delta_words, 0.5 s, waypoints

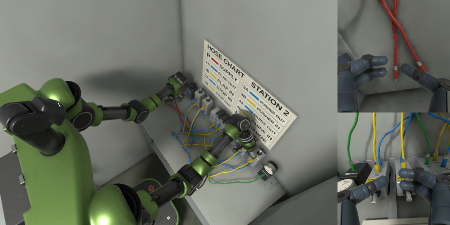R 291 1101 420, 7 100 5, -55 0 84, 18, tips 0 -18 130, 12 16 131, -12 17 131. L -76 1237 857, 12 99 5, -98 13 -12, 21, tips 0 20 130, 12 -18 131, -12 -19 130. Base. Camera 1277, -8 85 52, 100 10 0

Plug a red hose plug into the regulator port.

R right 0 close 1t500500500i500500500m500500500 L right 2 down 11 near 1 tipnear 1 ccw 2 close 5t500497499i500502499m500502501
